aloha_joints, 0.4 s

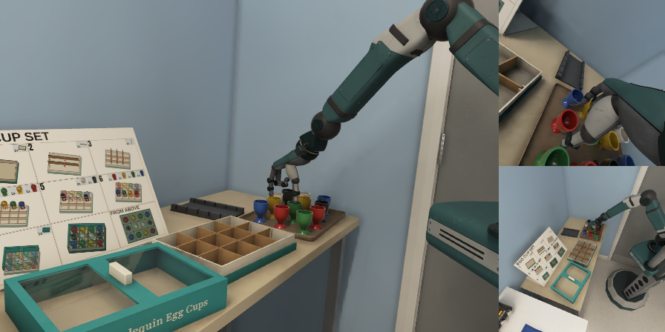R joints -37 38 101 4 0, 540 379 98, 0 0 -100, 80 60 0, 52, tips 15 -1 124, 15 89 125, 6 44 75. Torso joints 618. Base. Camera -521 615 354, 98 -13 -16, -12 -99 6
[-0.643, 0.655, 1.766, 0.075, 0.004, 0.55, 0.015, -0.001, 0.124, 0.015, 0.089, 0.125, 0.006, 0.044, 0.075, 0.618, 0.000, 0.000, 0.000]

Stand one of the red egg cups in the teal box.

[-0.642, 0.702, 1.770, 0.023, 0.003, 0.39, 0.015, 0.011, 0.124, 0.015, 0.082, 0.125, 0.006, 0.043, 0.074, 0.618, 0.000, 0.000, 0.000]
